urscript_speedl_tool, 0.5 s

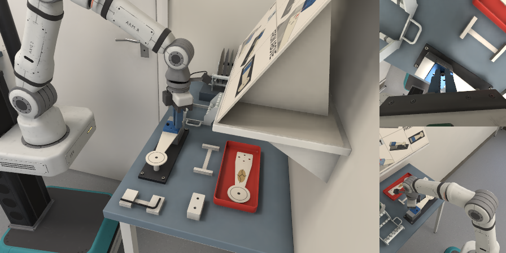R -18 475 699, -1 100 0, 40 0 -92, 9. Camera 553, 2 57 82, 100 -4 0

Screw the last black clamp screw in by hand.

speedl(in_tool([0.000, 0.000, 0.000, -0.01, -0.01, 1.10]), a=5)
rq_move(200)
